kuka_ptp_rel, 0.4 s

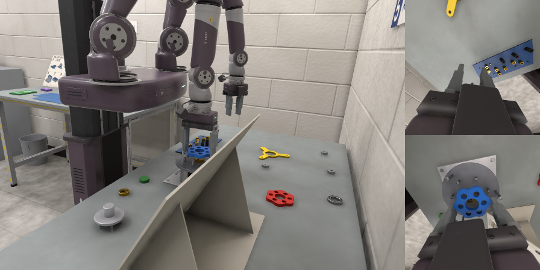R joints -33 19 47 117 0 -4 -50, 256 -61 105, 1 0 -100, 99 -11 1, 81. L joints 31 10 49 110 -1 11 -74, 288 325 145, -1 0 -100, -70 -72 1, 40. Torso joints 795. Base. Camera 482 -817 409, -26 91 -31, 96 29 4

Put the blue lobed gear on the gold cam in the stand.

R: PTP_REL {A1 -0.79, A2 1.78, A3 0.92, A4 -1.34, A5 0.24, A6 -1.36, A7 0.56}
R: GRIP(71.5)
